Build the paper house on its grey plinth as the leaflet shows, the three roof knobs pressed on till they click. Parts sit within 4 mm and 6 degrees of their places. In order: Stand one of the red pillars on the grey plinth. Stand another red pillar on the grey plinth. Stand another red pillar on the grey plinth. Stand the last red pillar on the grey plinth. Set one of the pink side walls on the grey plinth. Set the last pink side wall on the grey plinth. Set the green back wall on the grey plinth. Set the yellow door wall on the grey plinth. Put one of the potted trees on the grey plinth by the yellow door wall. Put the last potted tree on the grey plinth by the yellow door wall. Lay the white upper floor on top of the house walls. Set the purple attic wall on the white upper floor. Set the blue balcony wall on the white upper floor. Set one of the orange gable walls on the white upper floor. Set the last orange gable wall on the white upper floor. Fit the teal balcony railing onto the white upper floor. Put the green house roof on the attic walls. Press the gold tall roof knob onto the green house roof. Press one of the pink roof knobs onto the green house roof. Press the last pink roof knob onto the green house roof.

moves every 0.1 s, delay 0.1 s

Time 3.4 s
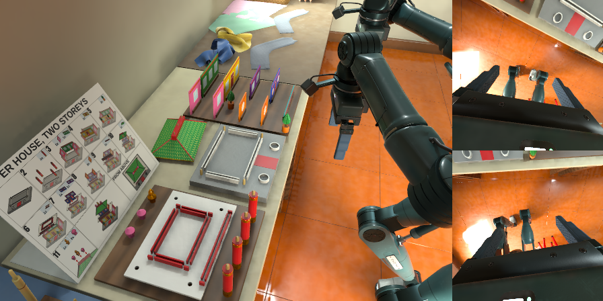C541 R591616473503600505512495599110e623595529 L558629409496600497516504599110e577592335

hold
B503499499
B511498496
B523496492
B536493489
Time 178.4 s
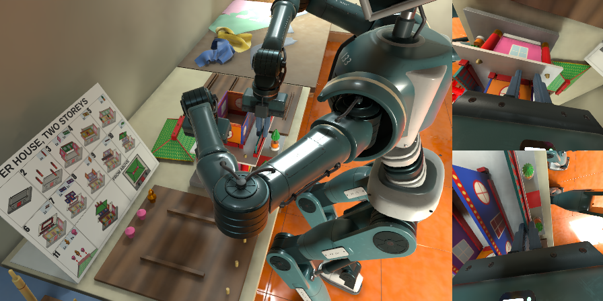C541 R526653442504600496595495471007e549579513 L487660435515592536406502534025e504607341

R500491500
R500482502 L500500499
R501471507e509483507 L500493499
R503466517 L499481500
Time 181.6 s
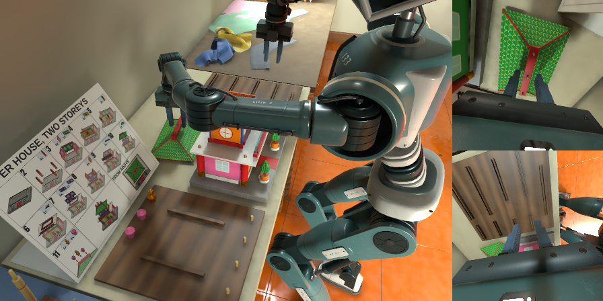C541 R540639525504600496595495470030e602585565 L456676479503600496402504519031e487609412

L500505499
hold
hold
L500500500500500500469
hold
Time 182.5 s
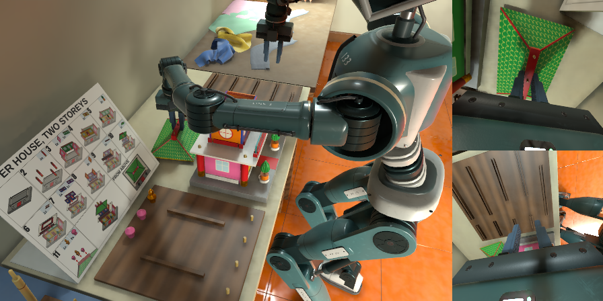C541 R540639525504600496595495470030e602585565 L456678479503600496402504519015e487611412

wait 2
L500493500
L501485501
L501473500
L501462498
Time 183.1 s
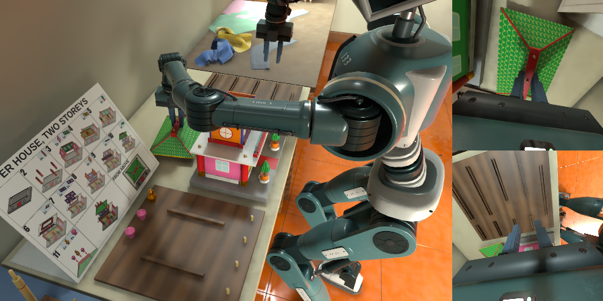C541 R540639525504600496595495470030e602585565 L456674479503600496402504519015e487610412

L502451498
L505446498499501500500
L507446497
L509447494e502471494
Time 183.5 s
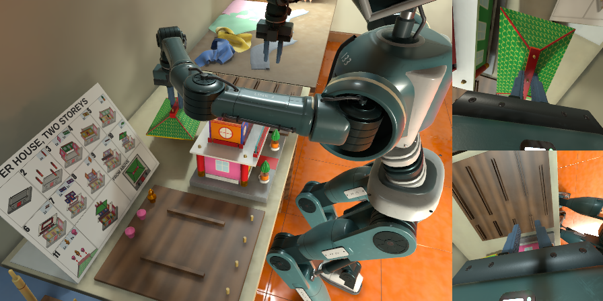C541 R540639525504600496595495470030e602585565 L457653478503600496402504520015e487600410

L513449492500501501500
L518450491
L526456489499502501500
L532462485498503502500
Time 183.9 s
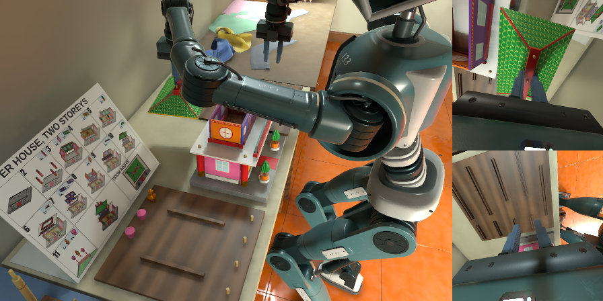C541 R540639525504600496595495470030e602585565 L464632475501600496402502521015e487589407

L538471482499504502500
L541477480499504502500e505477477
L544479480499504502500e507475479
L545479480498504502500e508477482
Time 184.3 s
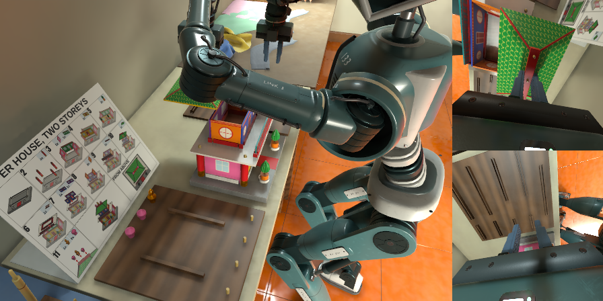C541 R540639525504600496595495470030e602585565 L480620467497600494404499527015e489581398

L546483480498504502500e510476484
L544489481499504502500e510479485
L537501485499503501500e505489489
L527513489499502501500
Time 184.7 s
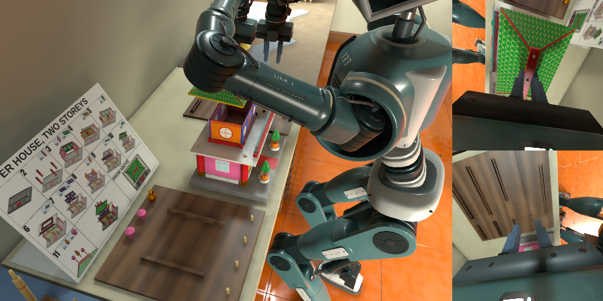C541 R540639525504600496595495470030e602585565 L498613459492599493406495532015e493571391

L514519494
L505519497
L500514499
L500508500
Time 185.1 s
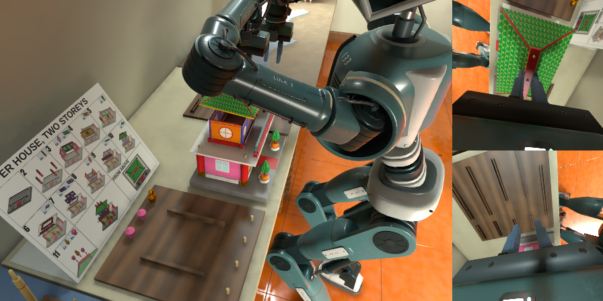C541 R540639525504600496595495470030e602585565 L503620457492599492406495533015e492571389

L500504501
L499502501
hold
hold
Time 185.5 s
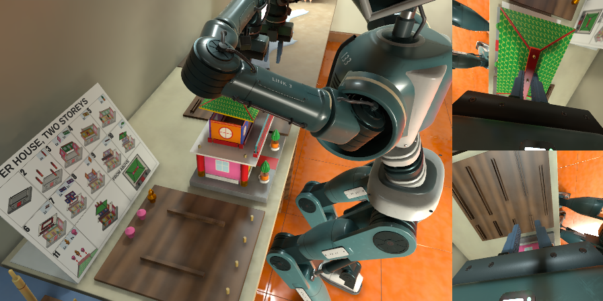C541 R540639525504600496595495470030e602585565 L503622457492599492406495533015e492573389

hold
L500504499
L500508498
L500510499
L500509500
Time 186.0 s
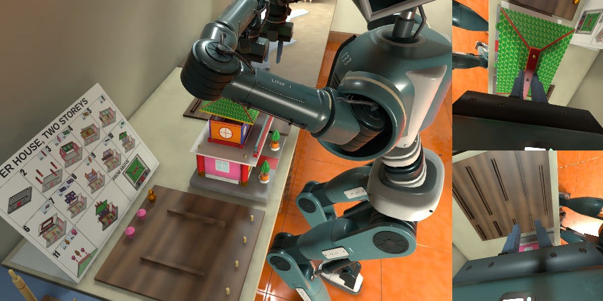C541 R540639525504600496595495470030e602585565 L503624457492599492406495533015e491573389

L497506502
L493502503500500499500
L492502503499500495500
L494504502498500491500
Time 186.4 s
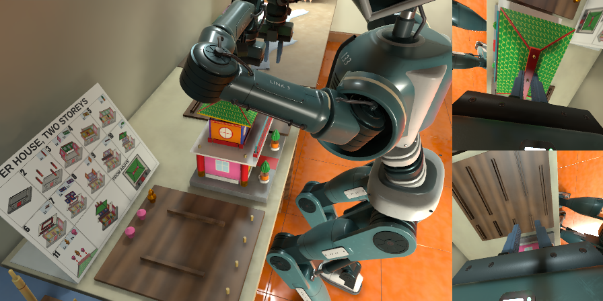C541 R540639525504600496595495470030e602584565 L501626458493599492406496533015e491575389

L497503497498500493500
L499501492
L500501491503500499500
L499503495506500499500
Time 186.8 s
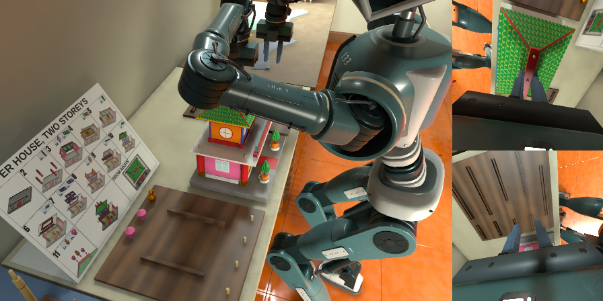C541 R540639525504600496595495470030e602585565 L500628456501599490406504533015e490578388

L500503499
L501502501501500499500
L501502502
L500503501
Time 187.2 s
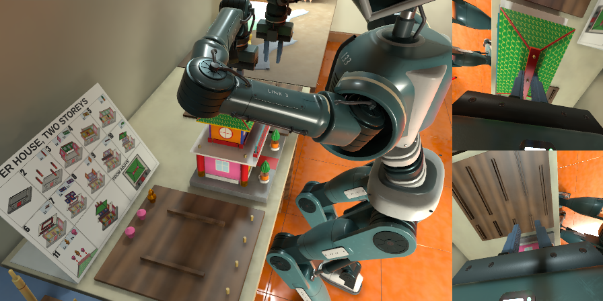C541 R540639525504600496595495470030e602585565 L500629455503600495406504533015e489579384

hold
hold
hold
L500500500500500500516
hold
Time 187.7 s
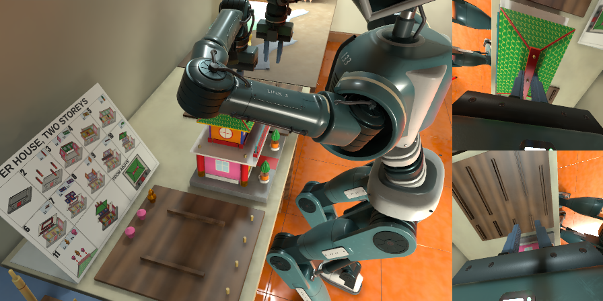C541 R540639525504600496595495470030e602585565 L500630456503600495406504533015e489580384

hold
hold
hold
hold
L500496500
